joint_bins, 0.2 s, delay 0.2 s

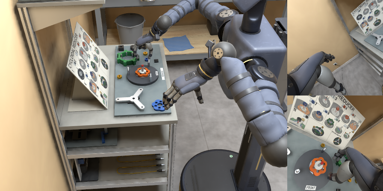R joints 72 77 -76 131 50 -76 71, 464 -314 120, 0 0 -100, 97 -23 0, 47, tips 15 18 124, 24 78 126, 6 81 125, -10 40 66, -21 39 59. L joints 112 85 -62 138 99 -99 54, 340 300 335, 0 0 -100, -100 0 0, 96, tips 15 12 123, 21 -106 124, 4 -106 125, -13 -107 122, -28 -104 102. Torso joints 693. Base. Camera 481 1111 1053, -1 -76 -65, -100 3 -2

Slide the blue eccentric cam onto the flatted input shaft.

126 143 128 119 151 156 81 89 128 130 128 128 126 128 128 127 128 128 128 128 128 128 128 128 128 128 128 128 128 128 255 128 128 128 128 128 128 128 128 128 128 128 128 128 128 128 128 128 128 128
